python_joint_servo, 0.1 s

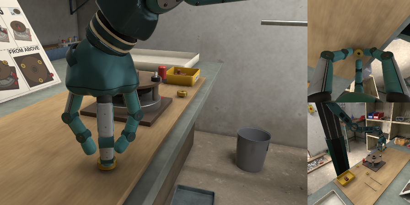R joints -73 30 54 -36 -62 -116, 278 461 44, 0 0 -100, -94 -34 0, 30, tips 0 -26 152, 19 11 151, -19 11 151. Torso joints 842. Base. Camera 21 681 237, 58 -74 -34, -78 -62 2
arm.servo_j([-1.278, 0.521, 0.942, -0.622, -1.090, -2.019])
arm.gripper.move(0.030)
arm.move_thumb(0.000, -0.026, 0.152)
arm.move_index(0.019, 0.011, 0.151)
arm.move_middle(-0.019, 0.011, 0.151)
torso.move(0.842)
base.move(0.000, 0.000, 0.000)

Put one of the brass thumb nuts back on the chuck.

arm.servo_j([-1.278, 0.535, 0.870, -0.641, -1.043, -1.979])
arm.gripper.move(0.036)
arm.move_thumb(0.000, -0.027, 0.152)
arm.move_index(0.024, 0.014, 0.152)
arm.move_middle(-0.024, 0.014, 0.152)
